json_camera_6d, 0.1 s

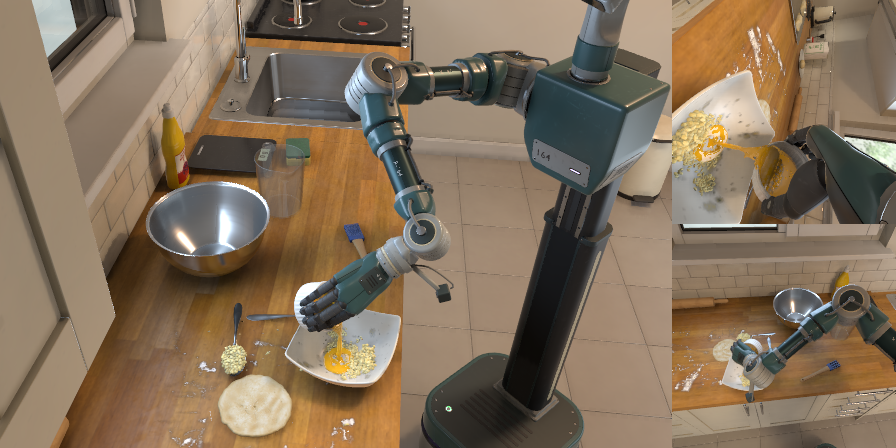R -15 147 1183, -64 29 71, -50 53 -68, 81, tips 17 3 125, 21 99 126, 4 99 125, -12 93 122, -27 95 107. Camera 986, 2 -78 -62
{"arm": {"position": [-0.015, 0.147, 1.183], "rotation": [0.576, 0.793, 0.198, -0.503, 0.535, -0.679], "gripper": 0.081, "thumb": [0.017, 0.003, 0.125], "index": [0.021, 0.099, 0.126], "middle": [0.004, 0.099, 0.125], "ring": [-0.012, 0.093, 0.122], "little": [-0.027, 0.095, 0.107]}}

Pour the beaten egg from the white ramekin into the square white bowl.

{"arm": {"position": [-0.012, 0.147, 1.180], "rotation": [0.479, 0.827, 0.293, -0.504, 0.533, -0.680], "gripper": 0.066, "thumb": [0.016, 0.044, 0.119], "index": [0.021, 0.079, 0.128], "middle": [0.005, 0.084, 0.125], "ring": [-0.012, 0.089, 0.122], "little": [-0.027, 0.095, 0.107]}}
